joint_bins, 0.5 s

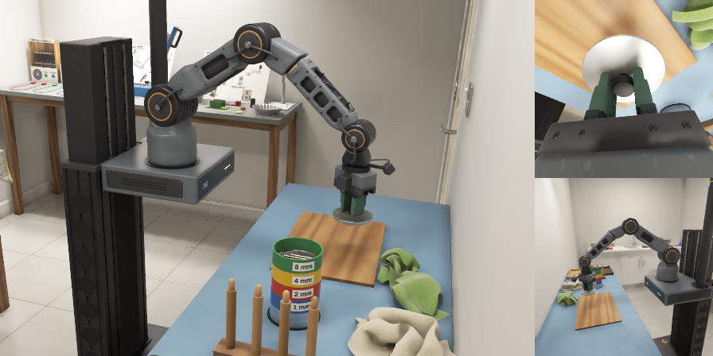R joints 8 48 84 0 48 -61, 589 -73 131, 1 0 -100, 79 -61 0, 24. Torso joints 588. Base. Camera 731 -1376 656, -26 91 -33, 96 28 4

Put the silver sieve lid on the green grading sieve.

170 118 120 128 147 88 0 128 128 128 128
